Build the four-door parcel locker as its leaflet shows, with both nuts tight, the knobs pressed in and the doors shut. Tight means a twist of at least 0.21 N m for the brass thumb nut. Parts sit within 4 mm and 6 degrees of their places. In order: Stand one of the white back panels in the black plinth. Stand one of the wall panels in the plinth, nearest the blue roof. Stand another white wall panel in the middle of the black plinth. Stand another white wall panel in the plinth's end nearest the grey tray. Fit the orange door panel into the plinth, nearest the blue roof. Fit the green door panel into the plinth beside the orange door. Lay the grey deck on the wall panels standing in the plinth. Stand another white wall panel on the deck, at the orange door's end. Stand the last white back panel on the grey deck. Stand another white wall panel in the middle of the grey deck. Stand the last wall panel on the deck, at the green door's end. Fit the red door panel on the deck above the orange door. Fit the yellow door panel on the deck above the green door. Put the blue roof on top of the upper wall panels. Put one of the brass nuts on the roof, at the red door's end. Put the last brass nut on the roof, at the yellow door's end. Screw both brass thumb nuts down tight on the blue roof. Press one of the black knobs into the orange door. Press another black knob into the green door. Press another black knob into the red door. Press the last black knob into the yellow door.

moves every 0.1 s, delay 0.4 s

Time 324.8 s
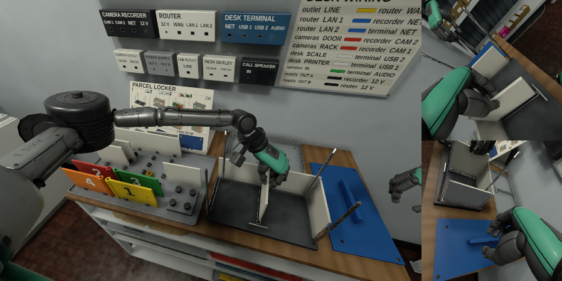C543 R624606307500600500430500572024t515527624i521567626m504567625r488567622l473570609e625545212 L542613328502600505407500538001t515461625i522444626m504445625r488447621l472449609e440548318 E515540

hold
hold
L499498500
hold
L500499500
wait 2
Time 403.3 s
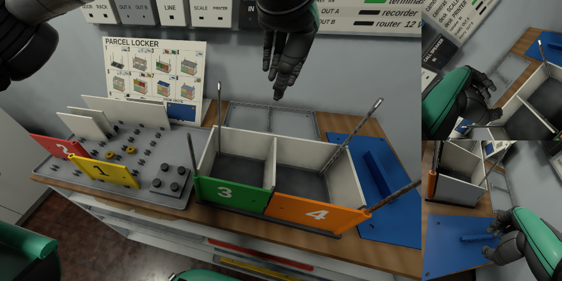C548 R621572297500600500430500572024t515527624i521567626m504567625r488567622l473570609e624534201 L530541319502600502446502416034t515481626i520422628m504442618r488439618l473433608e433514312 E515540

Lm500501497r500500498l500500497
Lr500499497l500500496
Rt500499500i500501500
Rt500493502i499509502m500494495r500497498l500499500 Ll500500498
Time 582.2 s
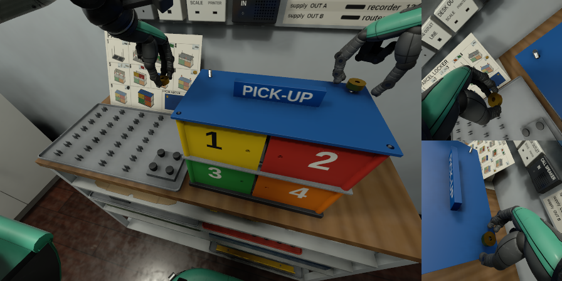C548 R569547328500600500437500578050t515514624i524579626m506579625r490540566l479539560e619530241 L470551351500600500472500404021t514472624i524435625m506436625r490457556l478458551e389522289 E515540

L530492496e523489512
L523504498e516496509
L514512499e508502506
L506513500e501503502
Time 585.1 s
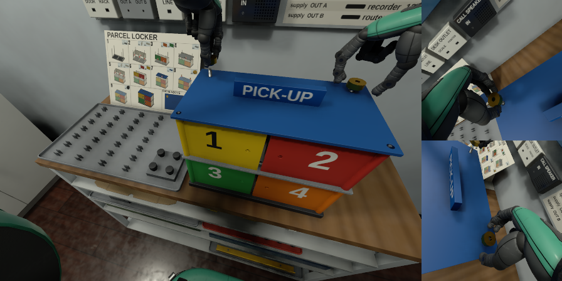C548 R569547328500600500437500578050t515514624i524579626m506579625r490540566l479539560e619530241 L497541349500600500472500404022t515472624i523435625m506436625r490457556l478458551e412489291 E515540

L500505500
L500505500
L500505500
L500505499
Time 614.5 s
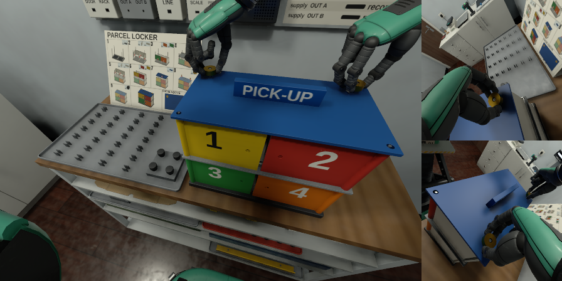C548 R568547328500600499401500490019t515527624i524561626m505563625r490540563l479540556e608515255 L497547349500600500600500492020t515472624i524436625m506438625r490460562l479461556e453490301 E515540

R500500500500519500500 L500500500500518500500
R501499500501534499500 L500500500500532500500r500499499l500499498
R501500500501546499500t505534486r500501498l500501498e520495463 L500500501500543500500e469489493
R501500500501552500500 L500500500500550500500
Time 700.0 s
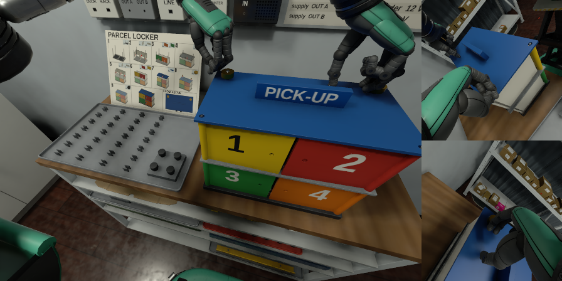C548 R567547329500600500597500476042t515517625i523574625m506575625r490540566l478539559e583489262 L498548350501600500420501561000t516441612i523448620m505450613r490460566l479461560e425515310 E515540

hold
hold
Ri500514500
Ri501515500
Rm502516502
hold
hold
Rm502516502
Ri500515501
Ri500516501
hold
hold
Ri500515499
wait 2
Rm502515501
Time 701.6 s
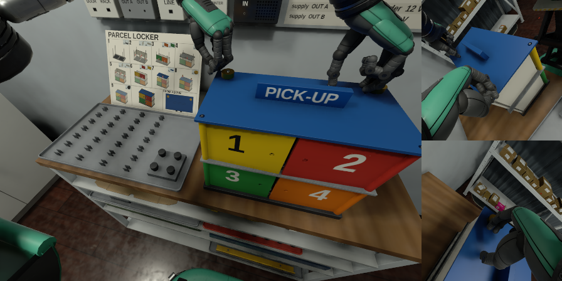C548 R567547329500600500597500476044t515517625i524576626m506577626r490540566l478539559e583489262 L498548350501600500420501561000t516441612i523448620m505450613r490460566l479461560e425515310 E515540

hold
hold
hold
Rm502514501
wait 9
Ri500516499
hold
R511504499500500501500 L504500500500499501500
R511504499500490501500m502514501e507496492 L504500500500490501500
R511504499500478500500 L503500500500478501500
R512504500500463500500i501516500 L503499500500464501500e468494485
R512504502500452501500 L504500501500454500500
R512504504500446501500e541505465 L505501502500449500500
R510505504500444501500i502512500m504518503e543511464 L505501502500448500500
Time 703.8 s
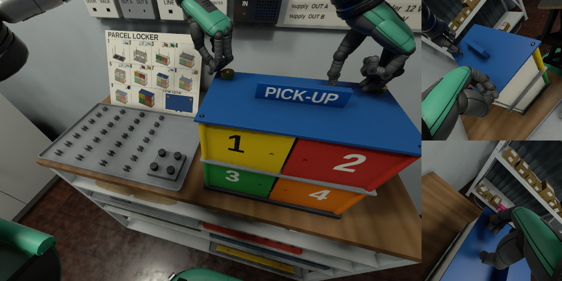C548 R567547329500600500599500485043t515517625i523576625m505575625r490540566l478539559e584488261 L498548351500600500415500553000t516441612i523448620m505450613r490460566l479461560e424515310 E515540

R507506504499444501500i501501501m503515503e544519464 L504500502500447500500t499536509i500481504m501479509
R505506504499444502500i500488501m502515504e542526466 L505502503500447500500i500486502m501490503
R503503503500444502500i499487500m499495499e537530468 L505502502500447500500i500488501m501496501
R501501500501444501500i499491500m498491499 L502500500501448501500i500495500m500499500
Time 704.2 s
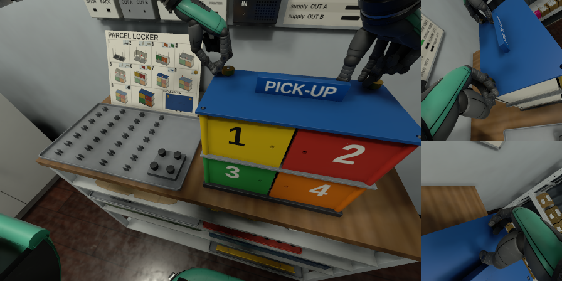C548 R568547329501600500588499548047t516518625i524589625m506572623r490540566l478539559e595487251 L498548351499600499400499492008t516461621i524437624m505438620r490460566l479461560e410512304 E515540

R499501498501445501500m498491499 L500499499501448501500i500499500
R499500499500446501500i500498500m499491499e518528490 L499499499501449501500i500502500e529468498
R499500499500447501500m500489498 L499500500501449501500e535475504
R499500499500447501500m501487497 L499499500501449501500
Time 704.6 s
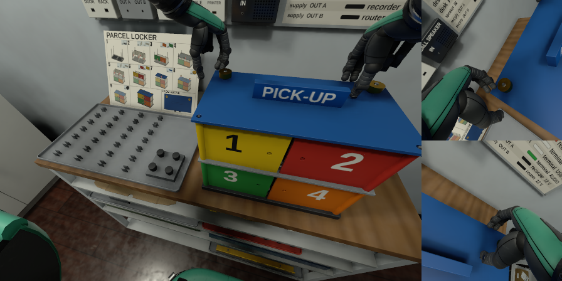C549 R568548329500600499529501596049t515517625i524579626m508584626r490540566l478539559e609495237 L498548350500600498431499427044t515482625i524423625m506424625r490460566l479461560e404504295 E515540

R498500497500446502500m502485497 L500500500500449501500
R497500496499444502500m504483496e495514525 L499499499500448501500
R496500494499443501500m506482496e488509534 L498499498500447502500
R495500493499442501500t491500500m509480495e482508541 L498498497500447502500
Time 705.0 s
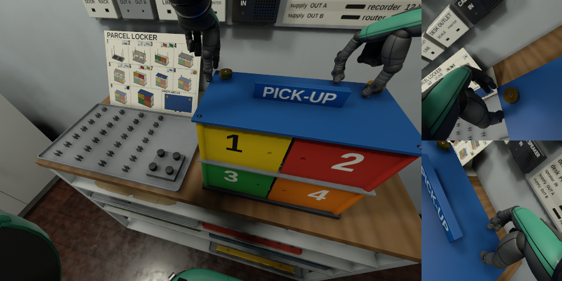C549 R569548330501600500457501590048t515517625i524576626m503585627r490540566l478539559e616507233 L498548350501600499496499400044t515483625i524424625m506424625r490460566l479461560e414493295 E515540

R494501491499446502500t479498500m513480494e480508540 L500498497500447501500
R495501492499454501500t476496501m510487496e479505536 L501499497501447501500t506499500
R501502501499471501500t479497500m501506502e483503526 L503501500500453501500t507502500
R503502507499486501500t479497500m499510504 L505502504499463501500t508504500
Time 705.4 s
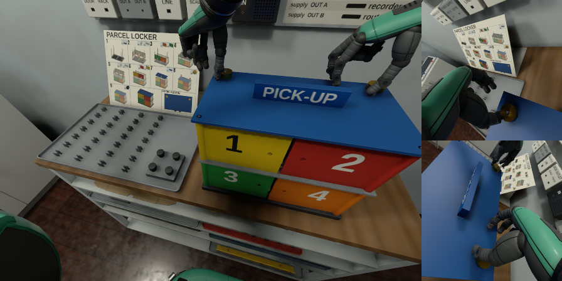C549 R570548331502600501409501541045t537520623i524576626m493584627r490540566l478539559e615512242 L497548350501600499563499423045t511484624i523424625m506424625r490460566l479461560e432487297 E515540

Rt480497499m499508503 L504502505499477501500t508507501
R501503504t480497499m499504501 L502502503499489501500t509509501
Rt479497498 Lt510511502
Rt478497498 Lt511512502
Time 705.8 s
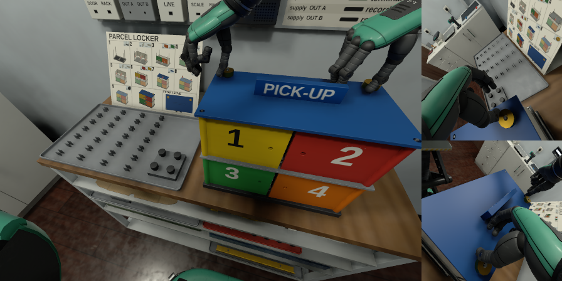C548 R568548329500600500400500491039t523519624i524576626m507570623r490540566l478539559e609515256 L497548351501600501598500480037t511476623i523424625m506424625r490460566l479461560e450490302 E515540

Lt512512502
Rt482499498i502499500m500499500 Lt510508502i500501500
R501503505t492504500i502495500m500495500 L504504504t506499501i500505500m500504500
R501503505502497499500t495505500 L505505503500500500500t504498501
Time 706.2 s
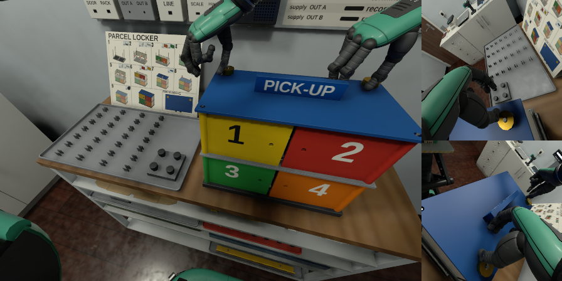C548 R568548329500600499400500491042t520519624i522575626m506576625r490540566l478539559e608515257 L497548350500600500600500494038t511477623i523424625m506424625r490460566l479461560e454492303 E515540

Ri501495500m500495500 Lt504497501i500505500m500504501
R502503505t495504500i500494500m500495500 L503505503t505498501i500505500m500504500
Rt496502500i500494500m500495500 Lt507498501i500505500m500505500
Rt496500501i500494500m500495500 Lt506500502i500505500m500505500
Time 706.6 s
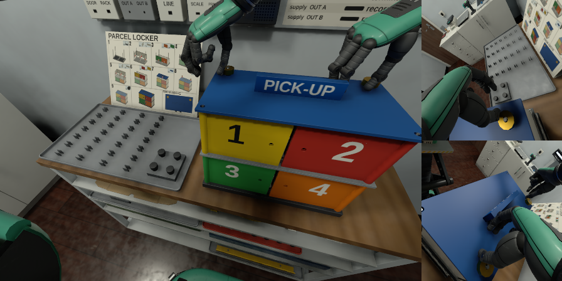C548 R568548329500600499400499491038t520520625i523573626m506573625r490540566l478539559e608515257 L497548350500600500600500494034t511476624i523427625m506426625r490460566l479461560e454492303 E515540

R502502502500507500500t498501501i500494500m500495500 L504501501499508501500t502500501i500505500m500505500
R501500499500520500500t500502501i500494500m500495500 L502500499500519500500t501499501i500505500m500505500
R501500498500534500500t500504500i500494500m500495500e518496471 L500500499500533500500t500497500i500505500m500505500
R501500498501546500500t501505500i500494500m500495500 L500500499500544500500i500505500m500505500
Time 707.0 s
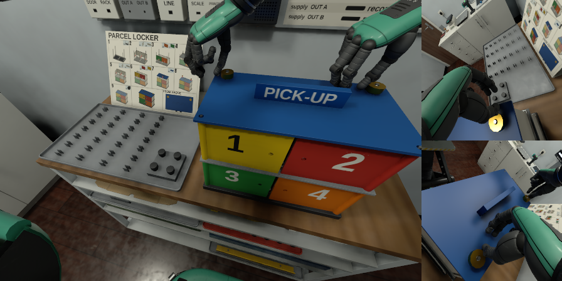C548 R569548329501600501401501489021t516530624i524566626m506567625r490540566l478539559e608515256 L498549350500600501600500494020t514468624i523433625m506431625r490460566l479461560e454492302 E515540

R501500499501553501500t501504500i500494500m500495500 L500500499500551500500t498497500i500505500m500505500e461491492
R500500499501555501500t500504500i500494500m500495500 L500500499500553500500t499497500i500506500m500505500
R499500500501555501500t500504500i500494500m500495500e508487468 L499500499500553501500i500506500m500505500e452501492
R499500500501553500500t500504500m500495500 L499500499500552500500t499497501i500506500m500505500
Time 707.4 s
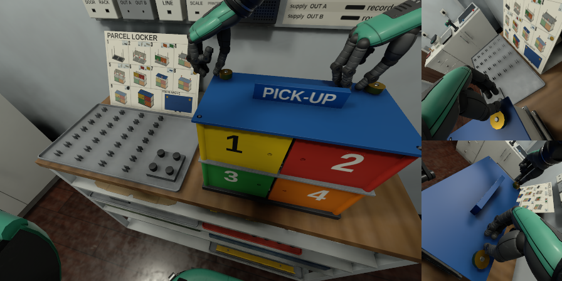C548 R569549330501600500402501522010t514535624i524559626m506561625r490540566l478539559e611514250 L498549351500600500593500462011t516464624i524439626m506437625r490460566l479461560e449490301 E515540

R499500500501552500500t500504500m500495500 L499500499500551500500i500505500m500505500e451513493
R499501500501552500500t501508497i499495498m500496498 L501501499500551499500t500498500i500504499
R500501500501553500500t503520491i497490495m499491494r500500497l501500498e484471506 L503501499500552499500t501487495i498512496m500507497r500500499l500500499
R501500500501554500500t504529485i495486493m499487492 L505500498500553499500t503477489i496517493m499511494r500500497l500500497
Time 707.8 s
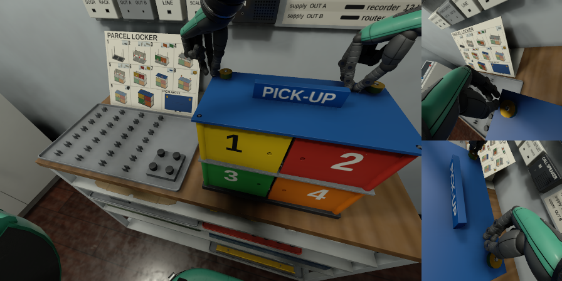C548 R569548330501600500445500583000t515539624i524551626m506555626r490540566l478539559e617511236 L498549350500600500544500410001t516460624i524445626m506444626r490460566l479461560e432488299 E515540

R502500500500555500500t505531484i495485493m499486492r500500497l501501497e476476526 L506499496500554499500t504470484i496518491m499515491l501500497e471527498
R503500499500555500500t505528485r500500497l501501497 L507499495500554499500t505469484i496516492r500500497e480526501
R503500498500555500500i498483492r500500497 L506499496499554499500t506470484r500500497l501499498e490525506
R501499499500555499500r500500497l500500498 L501500501499553499500l500500498e498525511
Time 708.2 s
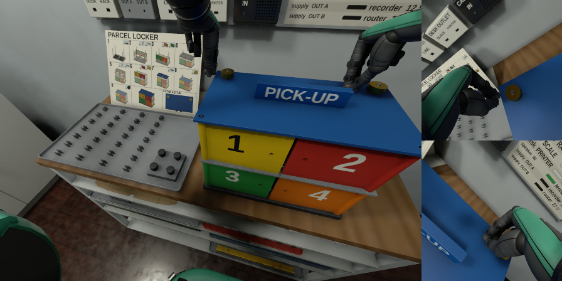C549 R569549329500600500515500599000t514544623i524549625m505550624r490540565l479539558e615502233 L497549351500600500475499403000t515456624i523449626m506449625r490460565l479461559e414496296 E515540

R499500500499555499500r500500497l500500498 L498500503499553499500i495515492r500500497l500500498
R500501499499555500500l500500498e459491534 L499500501500553499500t504477486i495512493r500500497l500500498
R501501498499550500500i497487493r500501497l500501498 L502500499500553499500t504478487i496512494l500499498
R502500498500541500500l500501498 L502500499499553499500r500499498l500499498e535509522
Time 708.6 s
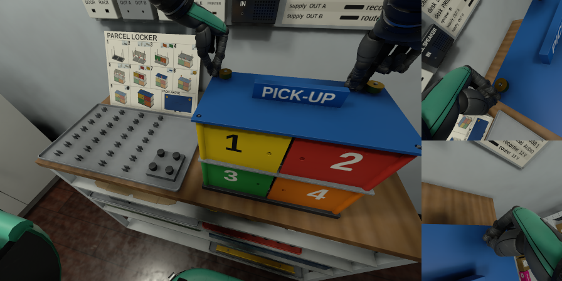C548 R568548330499600502579500561000t514547622i523549625m506550624r490540561l479540555e603492244 L498548350499600500416499446000t515452622i524451625m505450624r490460562l479460556e404506297 E515540

R501500499500527500500 L502500499499548500500r500499498l500499498
Ri496488494r500501499l500501499 L501499499499540500500
R499500500499503500500 L500500499499526500500i497514493r500499499l500499499
R499499499500500500500r500502499 L500501498499513500500l500499499
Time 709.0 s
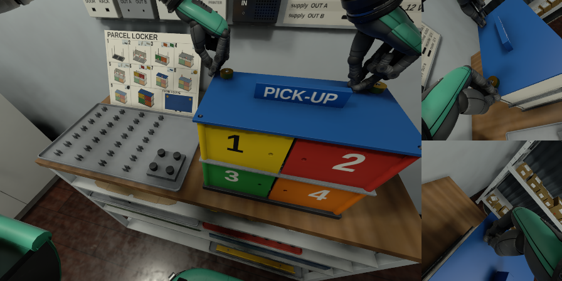C549 R569548329500600501600500493000t515550621i523547624m505549623r490541558l479541552e588488257 L498549350500600500401500517000t515447620i523452624m505453623r490460558l479460553e410514304 E515540

Ri498486493 Lr499498499
hold
L501500498
Ri496488494 L500499499500500500500
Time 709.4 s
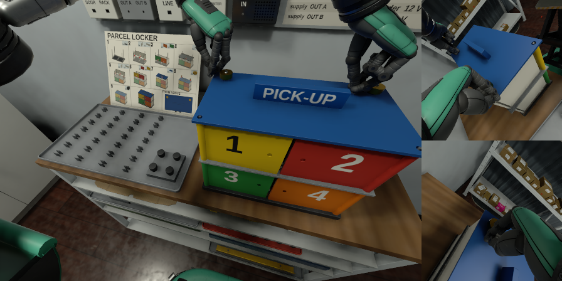C548 R569549329501600500597499476000t513550621i520548624m505549623r490542556l478542551e584490261 L498549351501600500420501560000t515447620i523452624m505453622r490459557l478459552e423516310 E515540

Rt504522487 Lt504480488
hold
Lt504480488
Rt504520489i497489495m500490494 L501500500t504482490i497511495m500508495
